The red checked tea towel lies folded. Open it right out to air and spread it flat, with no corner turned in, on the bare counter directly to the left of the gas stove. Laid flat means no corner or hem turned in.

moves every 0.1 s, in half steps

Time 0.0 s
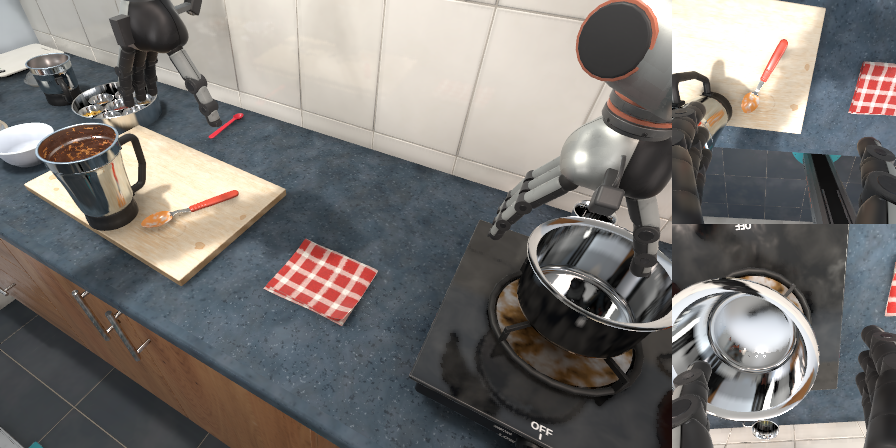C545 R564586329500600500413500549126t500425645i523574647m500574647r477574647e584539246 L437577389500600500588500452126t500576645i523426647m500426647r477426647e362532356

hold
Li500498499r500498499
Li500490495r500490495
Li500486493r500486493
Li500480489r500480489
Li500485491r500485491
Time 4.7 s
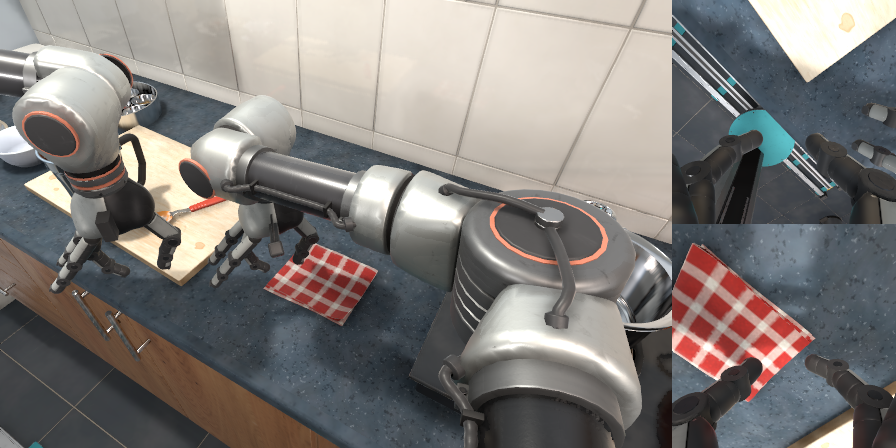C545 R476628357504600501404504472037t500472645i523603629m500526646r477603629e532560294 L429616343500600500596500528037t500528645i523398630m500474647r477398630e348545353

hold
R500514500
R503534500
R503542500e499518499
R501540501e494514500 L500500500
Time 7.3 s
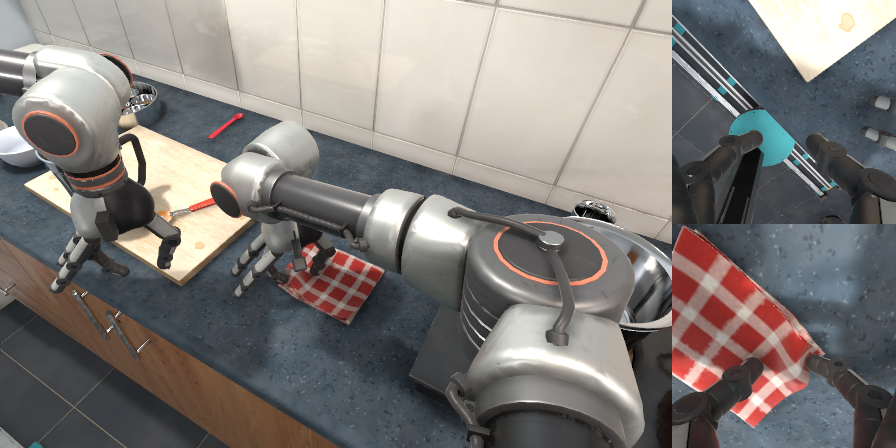C545 R484638359504600501404504472037t500472645i523603629m500527646r477603629e534564292 L429616343500600500596500528037t500528645i523398630m500474647r477398630e348545353

R511500502
Rm500499500
R501500501
hold
hold
R500498500
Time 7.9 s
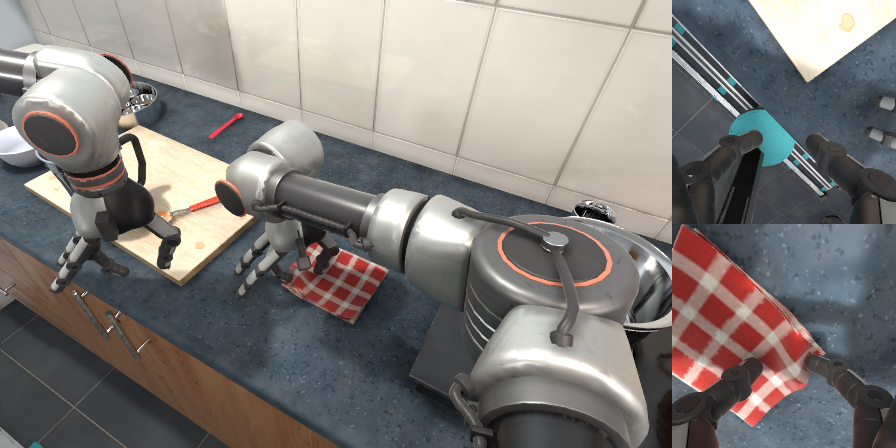C545 R485637359504600501404504472037t500472645i523603629m500526646r477603629e535564292 L429616343500600500596500528037t500528645i523398630m500474647r477398630e348545353

hold
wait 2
R500502500
R499504499
R496504499
R491504498
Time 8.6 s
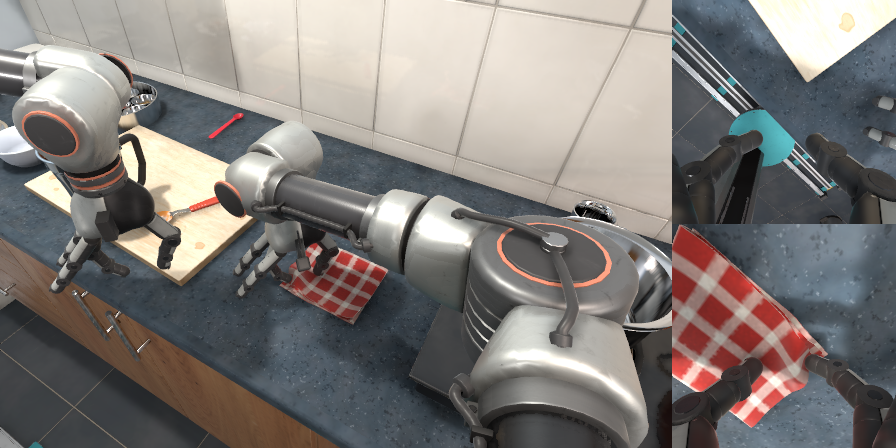C545 R484638359504600501404504472036t500472645i523603629m500526646r477603629e534565292 L429616343500600500596500528037t500528645i523398630m500474647r477398630e348545353

R490502496
R490502496m500501501
R490502499m500502501
R491500498
Rm500503501
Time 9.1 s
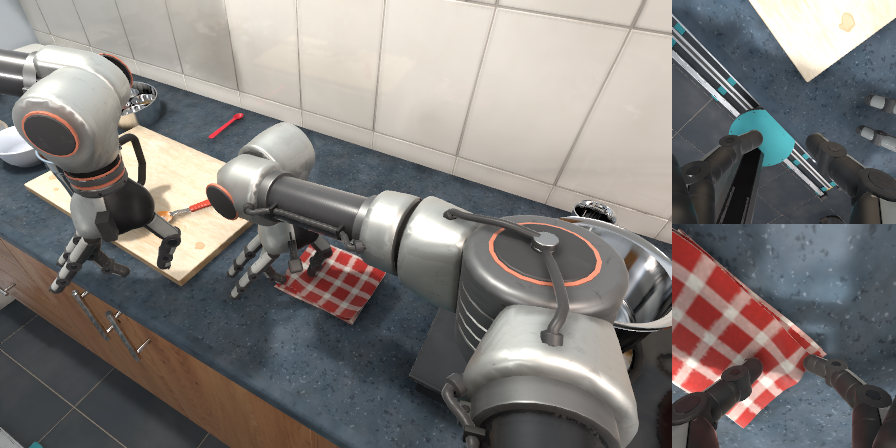C545 R482638358504600501404504472035t500472645i523603629m500525646r477603629e533565293 L429616343500600500596500528037t500528645i523398630m500474647r477398630e348545353

R497498500m500503501
Rm500503501
R500498500
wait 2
Rm500500499
Rm500499499
hold
R504500501
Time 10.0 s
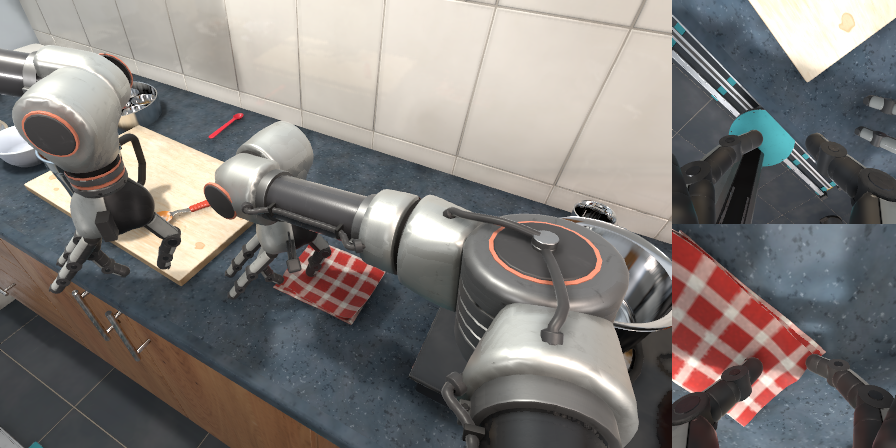C545 R481637358504600501404504472037t500472645i523603629m500527646r477603629e533565293 L429616343500600500596500528037t500528645i523398630m500474647r477398630e348545353

R506502502
R509502502
R510500504
R510500504
R510500504
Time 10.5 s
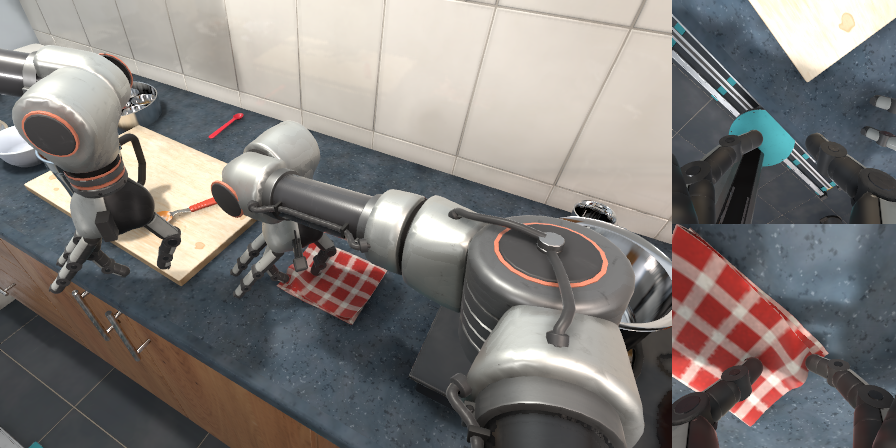C545 R484638359504600501404504472037t500472645i523603629m500527646r477603629e534565292 L429616343500600500596500528037t500528645i523398630m500474647r477398630e348545353

hold
hold
hold
R497500497
R494500498
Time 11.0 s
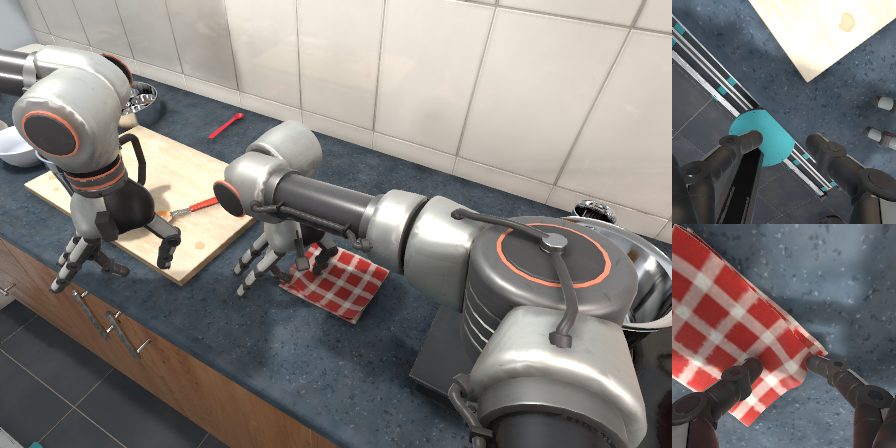C545 R484638359504600501404504472037t500472645i523603629m500527646r477603629e534565292 L429616343500600500596500528037t500528645i523398630m500474647r477398630e348545353

R491500498
R491500498
R496498499
R500496500
R506498502
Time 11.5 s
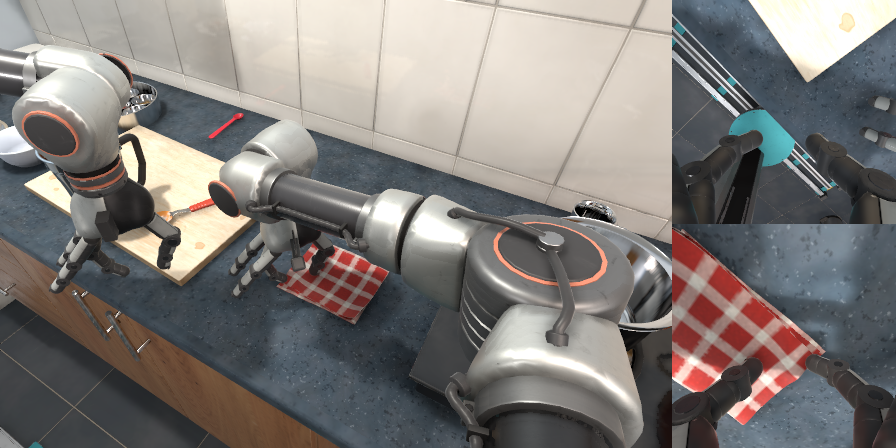C545 R483637359504600501404504472037t500472645i523603629m500527646r477603629e534565292 L429616343500600500596500528037t500528645i523398630m500474647r477398630e348545353

R510500504
R513500504
R511500502
R507500501
hold
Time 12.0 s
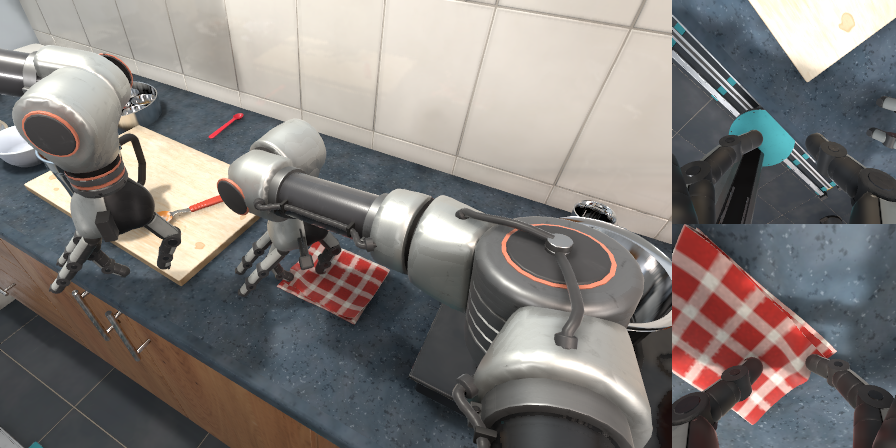C545 R485637359504600501404504472037t500472645i523603629m500527646r477603629e535565292 L429616343500600500596500528037t500528645i523398630m500474647r477398630e348545353

hold
R503500503
R506502502
R509502502
R510500501
R509500502
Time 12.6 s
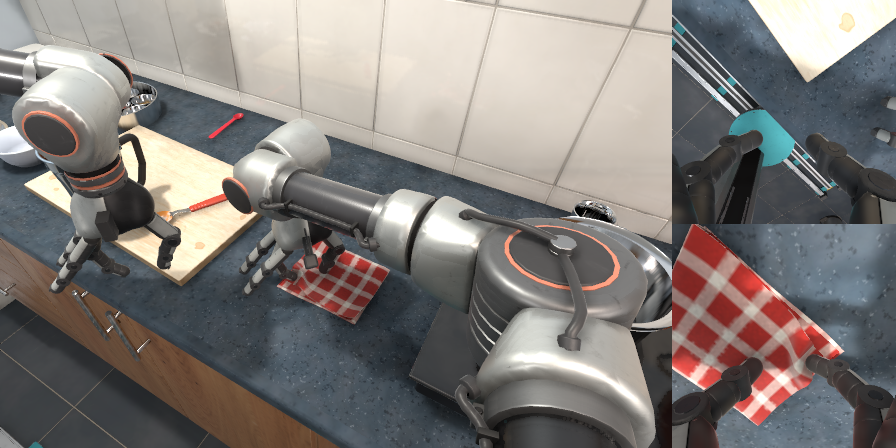C545 R487637360504600501404504472037t500472645i523603629m500527646r477603629e536565292 L429616343500600500596500528037t500528645i523398630m500474647r477398630e348545353

R509500502
R506500502
hold
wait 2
Rt500505500m500496500
hold
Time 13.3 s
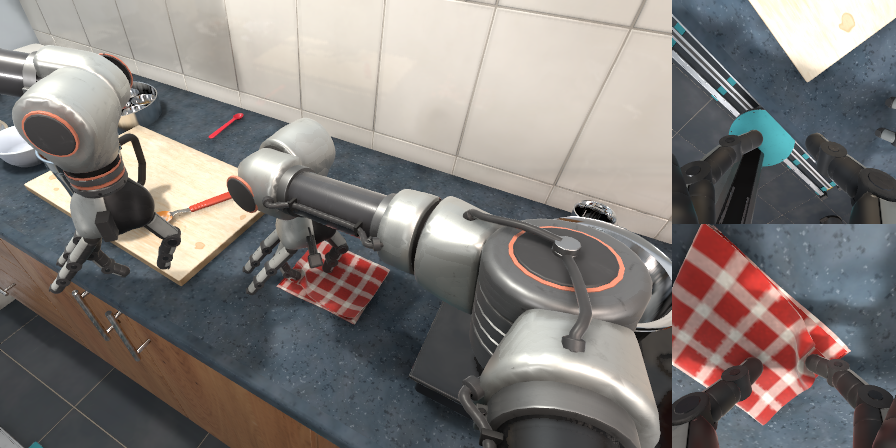C545 R488637360504600501404504472036t500473645i523603629m500526646r477603629e536565291 L429616343500600500596500528037t500528645i523398630m500474647r477398630e348545353

Rm500496500
Rt500505500m500496500
Rt500505500m500496500
Rm500496500
Rt500505500m500496500
Rt500505500m500496500
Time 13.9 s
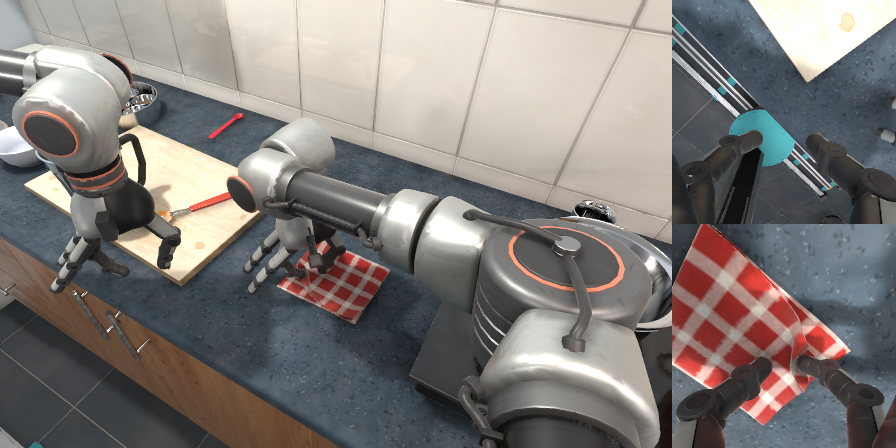C545 R488637360504600501404504472020t500481645i523603629m500519646r477603629e536565291 L429616343500600500596500528037t500528645i523398630m500474647r477398630e348545353

Rm500496500
Rt500505500m500496500
Rt500504500m500496500
Rt500504500m500496500
Rt500504500m500496500
Rt500504500m500496500
Rt500504500m500496500
Rt500504500m500496500
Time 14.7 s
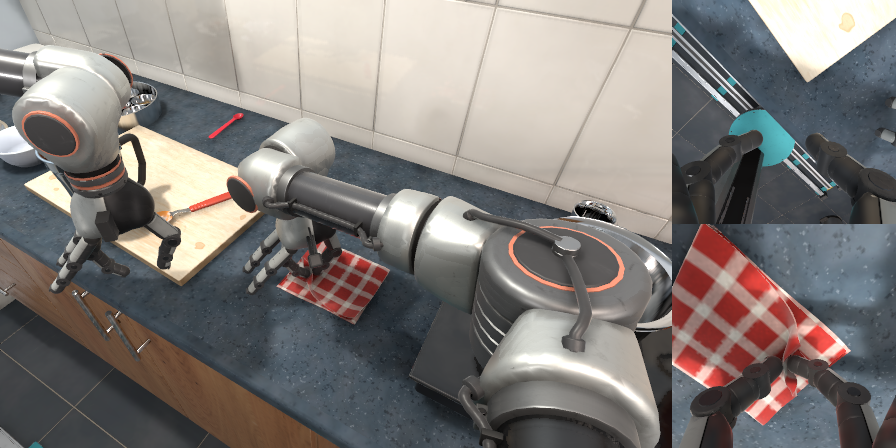C545 R488637360504600501404504472001t500491645i523603629m500509647r477603629e536565291 L429616343500600500596500528037t500528645i523398630m500474647r477398630e348545353

Rt500505500m500495500
Rt500505500m500495500
Rt500506499m500493499
Rt500503499m500495498
Rt500507497i500498502m500489496r500498502
Rt500510495i500494505m500485493r500494505
Rt500512495m500482492
Ri500494505r500494505
Ri500494505r500494505
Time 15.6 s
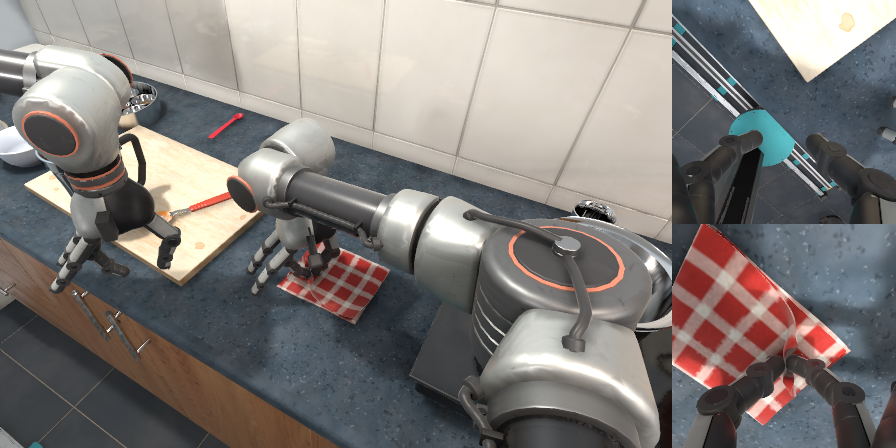C545 R488637360504600501404504472000t500492646i523597634m500509648r477597634e536565291 L429616343500600500596500528037t500528645i523398630m500474647r477398630e348545353

Ri500494505r500494505
Ri500493505r500493505
Ri500494504r500494504
hold
Ri500496502r500496502
Ri500496502r500496502
Ri500496502r500496502
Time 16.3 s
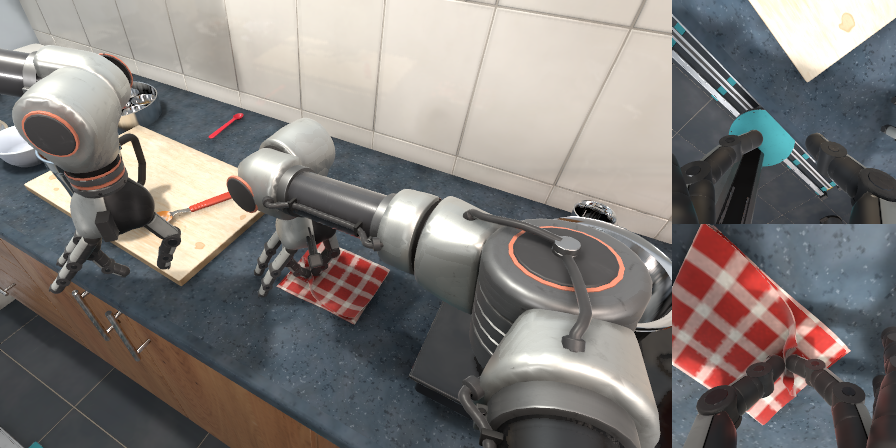C545 R488637360504600501404504472000t500492646i523584642m500509648r477584642e536565291 L429616343500600500596500528037t500528645i523398630m500474647r477398630e348545353

Ri500495502r500495502
Ri500495502r500495502
Ri500495502r500495502
Ri500496502r500496502
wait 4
R506492500500510506500 L519504503
R514484499498524511500e521488495 L540508509
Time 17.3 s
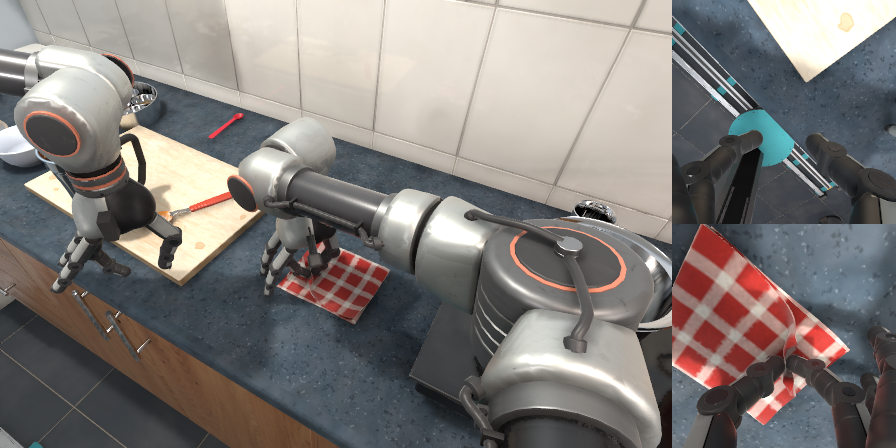C545 R489636360503600501403503475000t500492646i523577645m500509648r477577645e537565291 L430616344500600500596500528037t500528645i523398630m500474647r477398630e349545354

R523478502494538516500e525490490 L559510515e555496522
R526474504493548517500 L566510516500500497500
R521476503491556516500 L557510514
R516482503490560515500 L543508509
R512484505489560512500 L533504508
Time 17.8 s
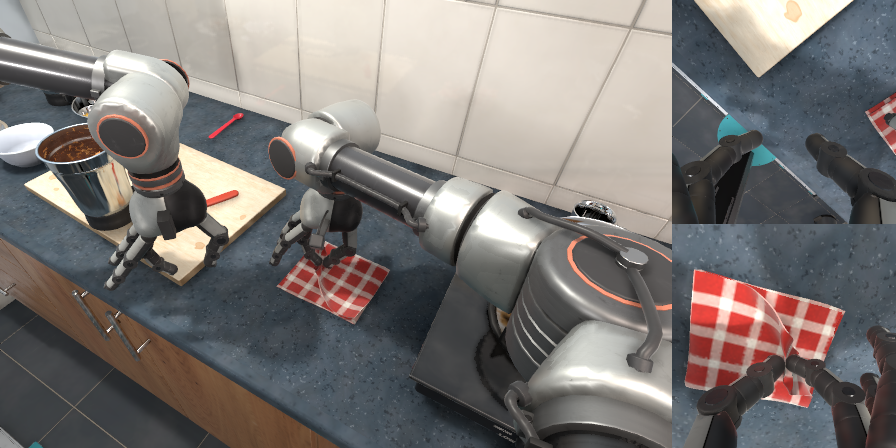C545 R494630361487599496403488522000t500492646i523577645m500509648r477577645e543564288 L445618347501600500596499528037t500528645i523398630m500474647r477398630e364545359

R513488506489560509500e512498492 L527504508
R513490506488560508500e507492498 L526506507501500499500
R510492506488560508500 L527506506
R512496505485558508500 L529506507
R513498506484558509500 L532506510
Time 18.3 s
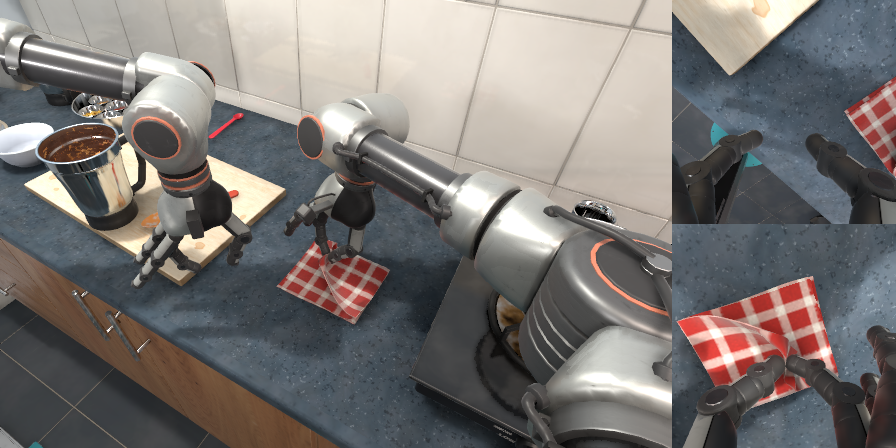C545 R497628362477597495432488572000t500492646i523577645m500509648r477577645e545564287 L453620349501600500596499528037t500528645i523398630m500474647r477398630e372546361

R517500507484558509500 L539510511500500497500
R519500509484558509500 L544512510
R517502507482558511500e508500497 L547516510501500499500
R519504506479558511500 L552518511
R520506507478556510500 L555520514
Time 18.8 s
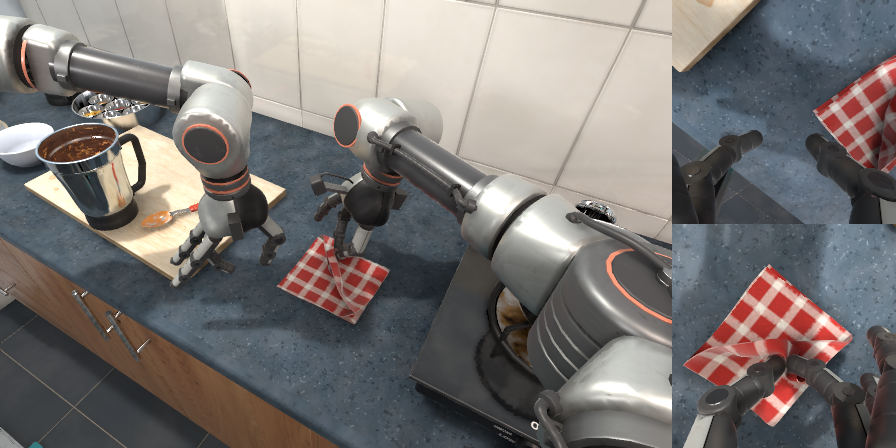C545 R501628364464593494482499598000t500492646i523577645m500509648r477577645e547565286 L465624352502600500596498528037t500528645i523398630m500474647r477398630e384548362

R520508507478554510500 L557522514501500496500
R519508506481548510500 L553522513
R517506507482540508500 L546520512
R514506505486530506500 L536514508
R509506502490522505500 L524510506
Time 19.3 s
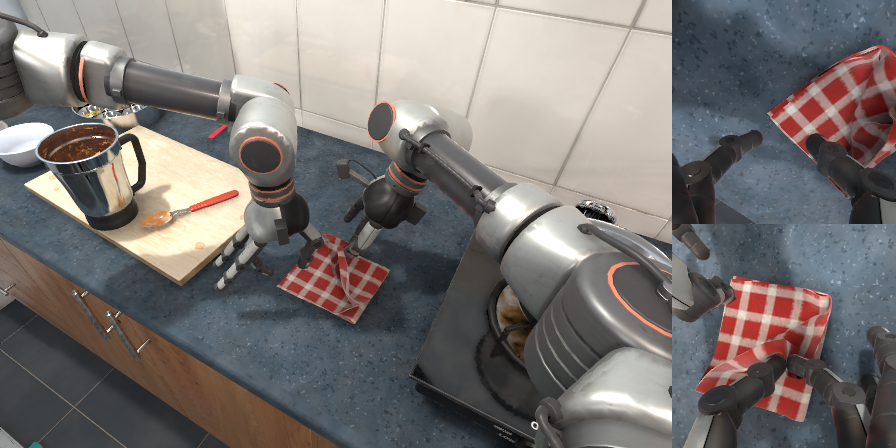C545 R506630366455589495523517596000t500492646i523577645m500509648r477577645e548567285 L479629356504600501596496528037t500528645i523398630m500474647r477398630e396552362

R504502501 L513506504
R501500501499502501500
hold
R499500499500500500500
hold
